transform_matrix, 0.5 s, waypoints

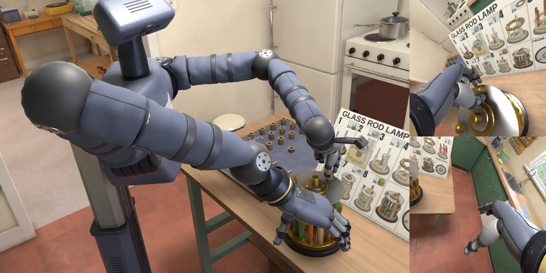R 414 -372 340, 0 0 -100, 100 0 0, 96, tips 15 -12 123, 21 106 124, 4 106 125, -13 107 122, -28 104 102. L 560 17 206, 0 0 -100, -46 -89 0, 29, tips 15 -25 124, 24 -69 125, 6 -69 125, -10 -41 66, -21 -38 59. Base. Camera 287 -917 892, -8 87 -49, 99 3 -11
right matrix: 0.000 1.000 -0.001 0.414 1.000 0.000 0.001 -0.372 0.001 -0.001 -1.000 0.340; gripper: 0.096; thumb: 0.015 -0.012 0.123; index: 0.021 0.106 0.124; middle: 0.004 0.106 0.125; ring: -0.013 0.107 0.122; little: -0.028 0.104 0.102
left matrix: 0.890 -0.455 0.003 0.560 -0.455 -0.890 -0.003 0.017 0.004 0.001 -1.000 0.206; gripper: 0.029; thumb: 0.015 -0.025 0.124; index: 0.024 -0.069 0.125; middle: 0.006 -0.069 0.125; ring: -0.010 -0.041 0.066; little: -0.021 -0.038 0.059
base: 0.000 0.000 0.000

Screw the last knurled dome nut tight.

right matrix: -0.001 1.000 0.000 0.413 1.000 0.001 0.001 -0.372 0.001 0.000 -1.000 0.340
left matrix: 0.993 0.117 -0.001 0.559 0.117 -0.993 -0.003 0.017 -0.001 0.002 -1.000 0.206; ring: -0.010 -0.041 0.065; little: -0.021 -0.039 0.059
